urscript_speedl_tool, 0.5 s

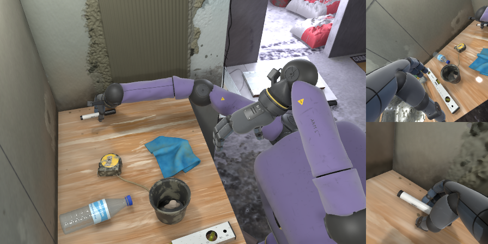R -318 916 961, -28 96 -7, -30 -1 95, 31, tips 17 15 106, 26 62 107, 7 62 107. L 131 596 538, 0 100 0, 97 0 24, 83, tips 17 11 104, 26 -92 107, 7 -92 107. Camera 933, 0 71 71, 100 0 0

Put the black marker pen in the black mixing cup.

speedl(in_tool([0.000, 0.000, 0.000, 0.00, 0.00, 0.00]), a=5) # right
rq_move(178) # right
set_thumb([0.000, 0.000, 0.000]) # right
set_index([0.000, -0.014, 0.000]) # right
set_middle([0.000, -0.014, 0.000]) # right
speedl(in_tool([0.000, 0.000, 0.000, 0.00, 0.00, 0.00]), a=5) # left
rq_move(0) # left
set_thumb([0.000, 0.000, 0.000]) # left
set_index([0.000, 0.000, 0.000]) # left
set_middle([0.000, 0.000, 0.000]) # left
